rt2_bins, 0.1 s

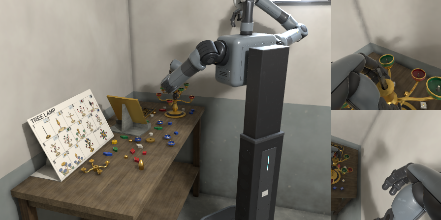R 422 -291 643, 0 1 -100, 99 16 1, 58, tips 17 10 123, 27 84 124, 6 84 124, -13 40 66. L 684 38 229, 9 -39 -92, -98 -22 -1, 45, tips 17 -17 124, 26 -78 124, 6 -79 125, -13 -41 62. Base. Camera -1143 1171 810, 82 -47 -34, -50 -86 -2

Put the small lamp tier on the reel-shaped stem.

0 128 128 128 128 128 128 103 128 128 128 128 128 128 128 128 128 128 128 128 128 130 132 128 128 128 131 128 128 128 128 128 128 128 128 128 128 128 128 128 128 128
